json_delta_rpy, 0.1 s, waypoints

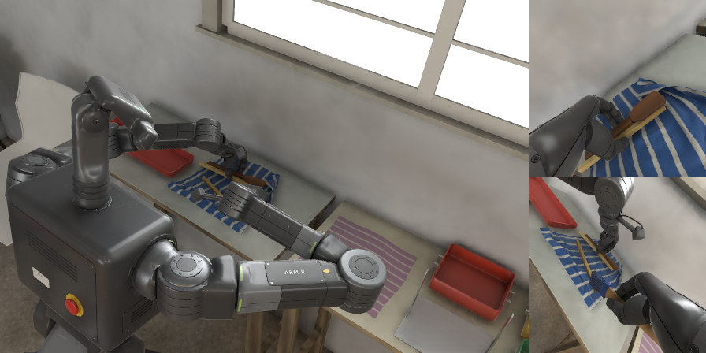R 420 -101 873, 18 3 -98, 91 37 17, 0, tips 30 50 120, 24 59 127, 7 44 122, -10 43 56, -22 42 51. L 595 77 813, 0 0 -100, -100 0 0, 24, tips 15 -28 124, 24 -67 125, 6 -66 125, -10 -42 56, -22 -42 51. Base. Camera -319 -608 1757, 65 41 -64, 58 -81 7

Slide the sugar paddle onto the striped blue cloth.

{"right": {"position": {"x": -0.3, "y": -0.5, "z": 0.0}, "rotation": {"roll": -0.1, "pitch": 0.2, "yaw": 0.9}, "thumb": {"thumb_x": -11.9, "thumb_y": 30.0, "thumb_z": -19.1}, "index": {"index_x": -5.8, "index_y": -27.2, "index_z": -13.0}, "middle": {"middle_x": -1.1, "middle_y": -4.8, "middle_z": -3.2}, "ring": {"ring_x": -0.1, "ring_y": -0.9, "ring_z": 1.8}, "little": {"little_x": 0.4, "little_y": -1.0, "little_z": 1.2}}, "left": {"position": {"x": -5.4, "y": -4.7, "z": -0.4}, "rotation": {"roll": 0.0, "pitch": 0.1, "yaw": -1.0}, "grip": 0.11, "thumb": {"thumb_x": 0.8, "thumb_y": -8.8, "thumb_z": -2.1}, "index": {"index_x": -0.5, "index_y": 2.9, "index_z": -0.8}, "middle": {"middle_x": -0.2, "middle_y": 3.3, "middle_z": -1.4}, "ring": {"ring_x": -0.1, "ring_y": -0.2, "ring_z": -0.3}, "little": {"little_x": 0.3, "little_y": 0.0, "little_z": 0.0}}, "base": {"forward": -0.1, "left": -0.2, "turn_left": -0.1}}
